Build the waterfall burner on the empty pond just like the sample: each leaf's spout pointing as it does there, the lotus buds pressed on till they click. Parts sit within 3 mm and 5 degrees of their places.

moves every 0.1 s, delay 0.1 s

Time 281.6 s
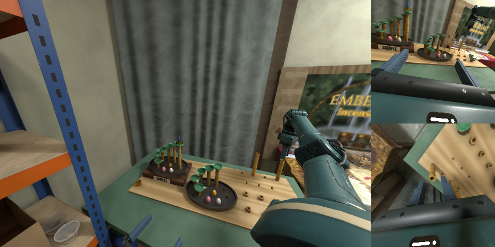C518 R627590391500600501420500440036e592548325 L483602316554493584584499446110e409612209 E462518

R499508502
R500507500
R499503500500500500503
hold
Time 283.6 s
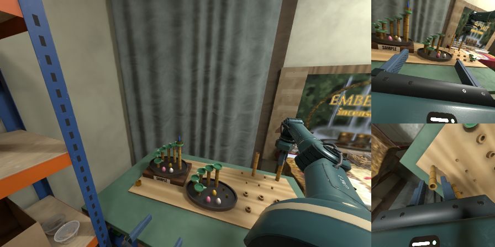C518 R627600391500600501420501440035e593551324 L483602316554493584584499446110e409612209 E462518

R500500500500500500497
hold
R500500500500500500497
hold
hold
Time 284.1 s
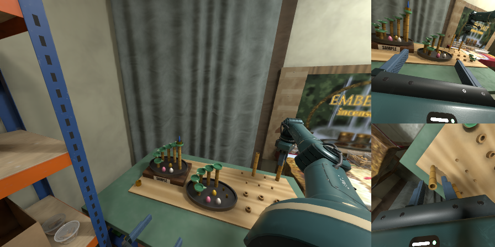C518 R627600391500600501420501440038e593551324 L483602316554493584584499446110e409612209 E462518

R500500500500500500497
R500500500500500500497
hold
R500500500500500500497
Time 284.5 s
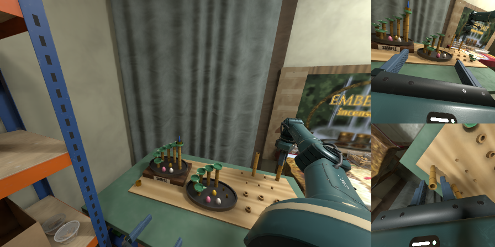C518 R627600391500600501420501440032e593551324 L483602316554493584584499446110e409612209 E462518

hold
R500500500500500500497
hold
R500500500500500500497
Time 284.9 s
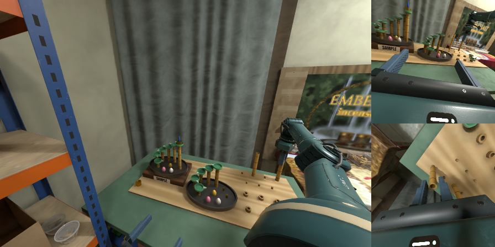C518 R627600391500600501420501440026e593551324 L483602316554493584584499446110e409612209 E462518

hold
R500500500500500500497
hold
R500500500500500500497
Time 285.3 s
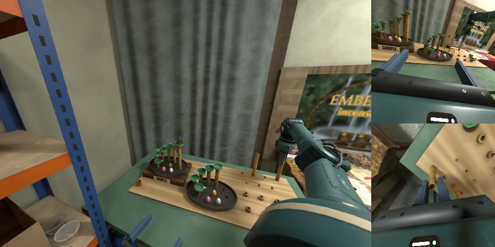C518 R627600391500600501420501440020e593551324 L483602316554493584584499446110e409612209 E462518

hold
R500500500500500500497
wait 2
R500500500500500500497
R500498500
R500494500
R500492499
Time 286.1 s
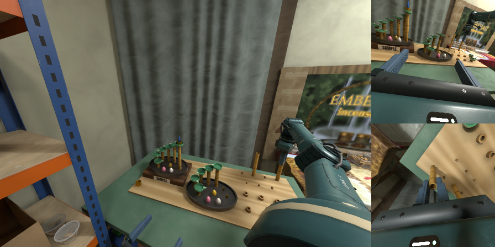C518 R627600391500600501420501440017e593551324 L483602316554493584584499446110e409612209 E462518

R500492499
R500489499
R499484500
R495480498
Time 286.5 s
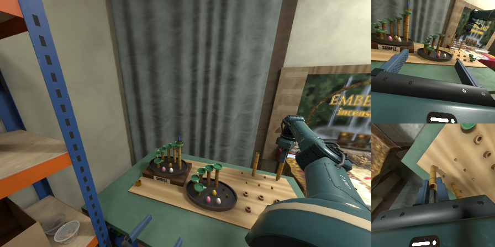C518 R627596391500600501420501440017e593550324 L483602316554493584584499446110e409612209 E462518

R487477495
R480480490
R472487486500500500500
R465494482e525475466
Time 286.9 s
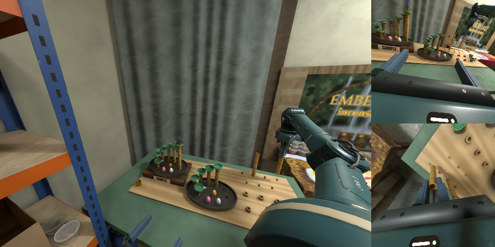C518 R622587389501600501420501440017e599547318 L483602316554493584584499446110e409612209 E462518

R459496479e519480471
R456496480
R454495482
R453495485
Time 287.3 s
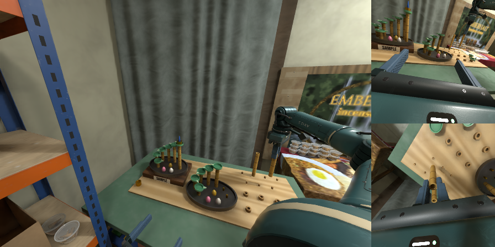C518 R605584381501600501420502440017e607537305 L483602316554493584584499446110e409612209 E462518

R453496488
R452496490499501501500
R452497492
R452498494500501501500
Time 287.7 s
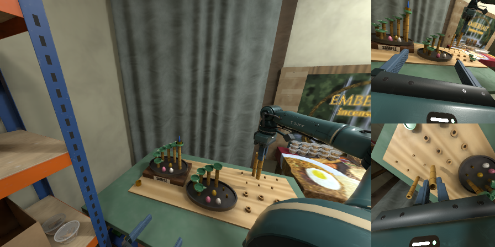C518 R585582375501600500419501441017e608536304 L483602316554493584584499446110e409612209 E462518

R452499495500501501500
R452498495500501501500
R453498495
R455499495500501500500
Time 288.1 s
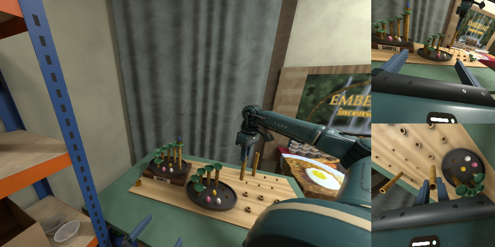C518 R564582373500600501418501442017e605540310 L483602316554493584584499446110e409612209 E462518

R462505496
R472510497
R485513498
R495513499
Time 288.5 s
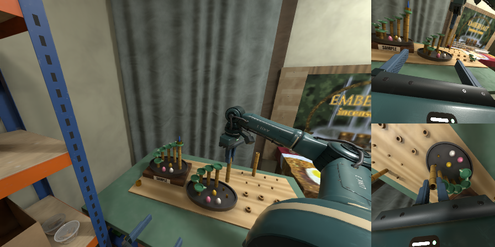C518 R548583371501600501418501443017e599547318 L483602316554493584584499446110e409612209 E462518

R500511501
R500508502
R500507501
R499506500
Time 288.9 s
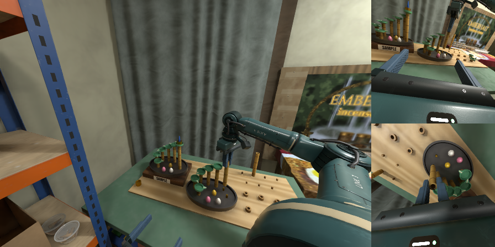C518 R546588371501600500418501443017e598548319 L483602316554493584584499446110e409612209 E462518

R500506499
R500506500
hold
R500501500
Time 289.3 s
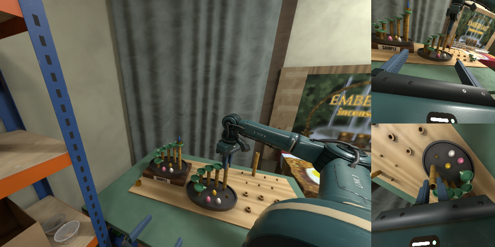C518 R546591371501600500418501443017e599547318 L483602316554493584584499446110e409612209 E462518

hold
hold
R499501501
R499503501
R499503501
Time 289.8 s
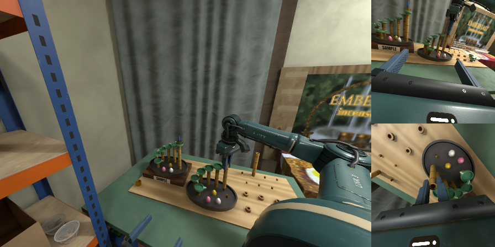C518 R546592371500600501418501443017e599548318 L483602316554493584584499446110e409612209 E462518

R500503500500501500500
R500503500
R500503500
R500502500
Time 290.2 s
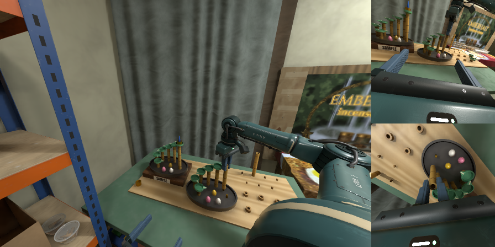C518 R546593371500600500417501444017e599548318 L483602316554493584584499446110e409612209 E462518

R500502500
hold
R500501500
hold
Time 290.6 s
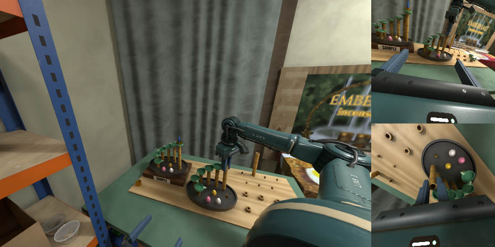C518 R546594371500600501417501444017e599548318 L483602316554493584584499446110e409612209 E462518

hold
R500502500
R500504501
R500505501
R500505501
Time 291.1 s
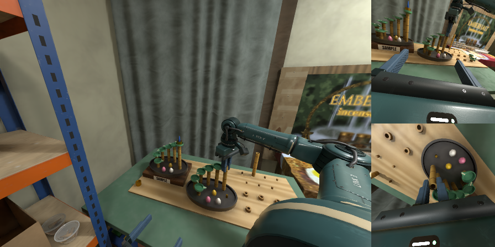C518 R546595371501600500418501443017e599548318 L483602316554493584584499446110e409612209 E462518

R500505501
R500504500
R500503500
R500502500
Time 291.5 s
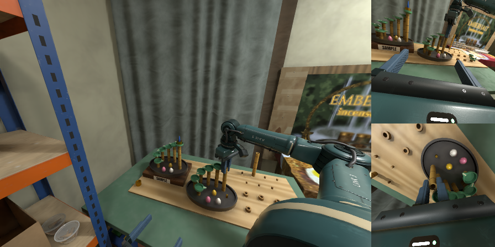C518 R546597372500600501418501443017e599548318 L483602316554493584584499446110e409612209 E462518

hold
hold
R499502500500500500511
hold
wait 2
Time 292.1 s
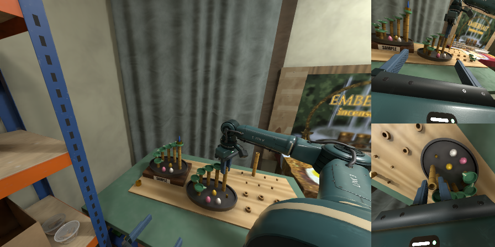C518 R545597372500600501417501444028e599548318 L483602316554493584584499446110e409612209 E462518

R501494499
R501485500
R503477499500498500500
R506474496500495500500
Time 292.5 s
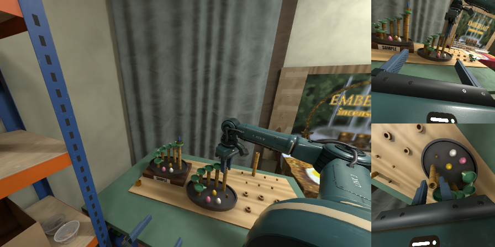C518 R546594372500600501417501444028e599548318 L483602316554493584584499446110e409612209 E462518

R512480492500491500503
R517492488500486500500
R520501485500483500500e516482478
R521506484499482500500
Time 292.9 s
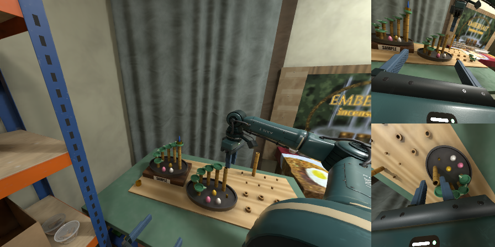C518 R550586368500600501426501433031e602543314 L483602316554493584584499446110e409612209 E462518

R521507485499482500505
R522508485500482500500
R523508485500482500500
R524507485500482500500
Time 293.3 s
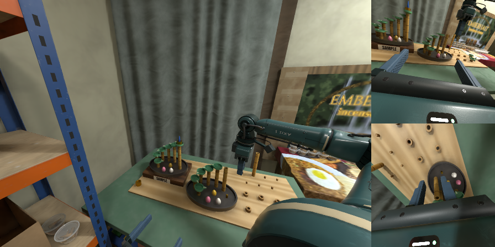C518 R560589361500600501447501415036e608535303 L483602316554493584584499446110e409612209 E462518

R524506486500482500505
R523506486500482500500
R523506486500482500500
R523505486500482500500
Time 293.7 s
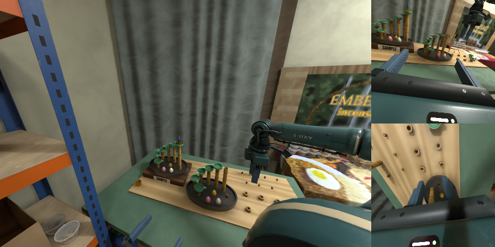C518 R570592355500600501472501404041e612529292 L483602316554493584584499446110e409612209 E462518

R523505486500481500505e506497478
R522506485499481500500
R522507485499482500503
R523507485500482500500
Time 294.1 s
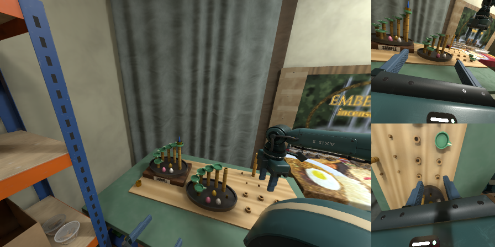C518 R580596349500600501500501400046e614528282 L483603316554493584584499446110e409612209 E462518

R523506485500482500500
R522506485500482499500
R521509486500482499504
R521514486500483500500
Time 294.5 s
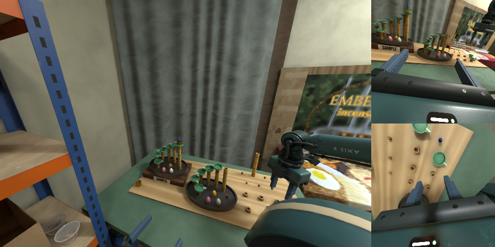C518 R590599342500600501527501404049e615526273 L483603316554493584584499446110e410612209 E462518

R517519489500487500500
R510522494500492500500e502507497
R504524498e502508504
R502524500e501506507
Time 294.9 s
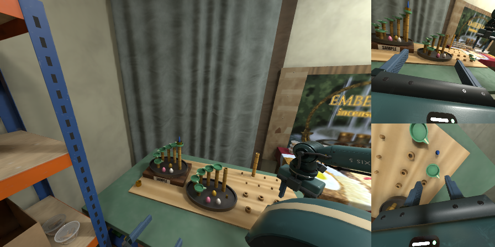C518 R597606337500600501546501411053e616527268 L483603316554493584584499446110e410612209 E462518

R501521501e500504508
R500516501e500504506
R500512500
R500509500
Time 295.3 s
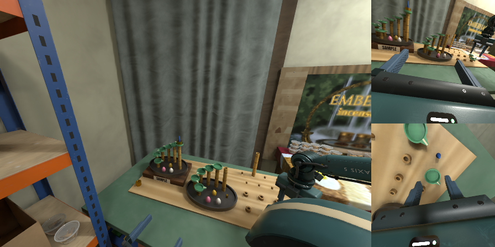C518 R597615337500600500546501411053e616529271 L483602316554493584584499446110e409612209 E462518

R500507500
R499507500
R499506500
hold
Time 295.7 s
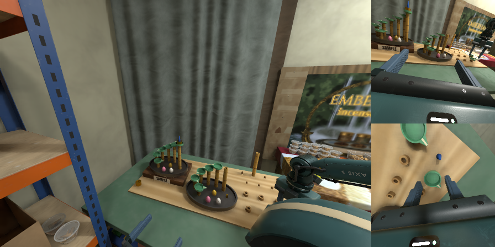C518 R597618337500600501546501411053e616529272 L483602316554493584584499446110e409612209 E462518

hold
hold
R500503501
R499506501
R500507501
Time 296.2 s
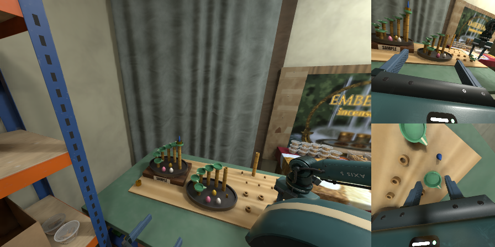C518 R597620337500600501546501411053e616530273 L483602316554493584584499446110e409612209 E462518

R501507501
R500506500
R500505500
hold
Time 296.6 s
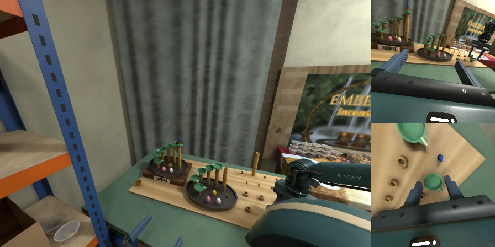C518 R597623338500600500546501411053e616530275 L483602316554493584584499446110e409612209 E462518

hold
R500500500500500500497
hold
R500500500500500500497
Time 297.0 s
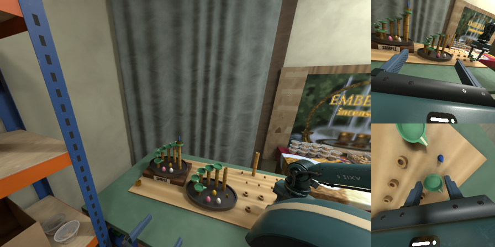C518 R597623338500600501546501411050e616531275 L483602316554493584584499446110e409612209 E462518

hold
R500500500500500500497
hold
R500500500500500500497
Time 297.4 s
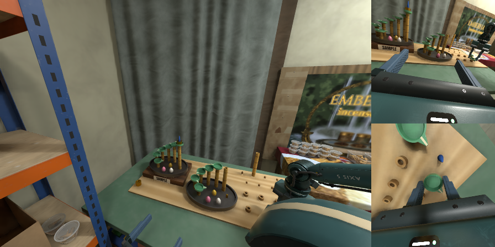C518 R597623338500600501546501411044e616531275 L483602316554493584584499446110e409612209 E462518

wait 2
R500497500
R500493500
R500490500
R500489500
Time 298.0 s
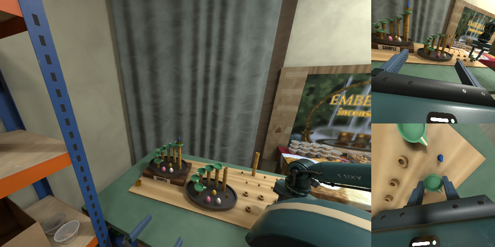C518 R597622338500600501546501411043e616530274 L483602316554493584584499446110e409612209 E462518

R499483501500501500500
R497477502500503500500e500498494
R492476504500509500500e500499497
R487476507500515500500e499498503
